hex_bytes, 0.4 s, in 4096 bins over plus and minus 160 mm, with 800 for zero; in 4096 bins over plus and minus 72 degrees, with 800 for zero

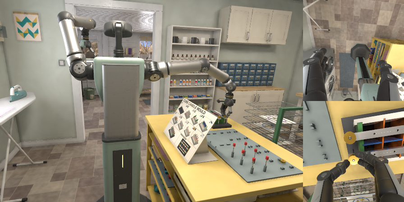R 628 484 1400, -1 100 2, -16 -2 99, 18, tips 0 -18 144, 23 12 144, 0 18 146, -23 78 145. L -542 70 1553, 0 100 0, 97 0 24, 126, tips 0 76 145, 23 -74 147, 0 -74 147, -23 -74 147. Base. Camera 1432, 1 26 96, 100 -3 0

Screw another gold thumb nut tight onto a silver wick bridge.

8217BE7F77F67DED59FA0800800800800800800800800800800800800800800800800800800000800800800800800800800800800800800800800800800
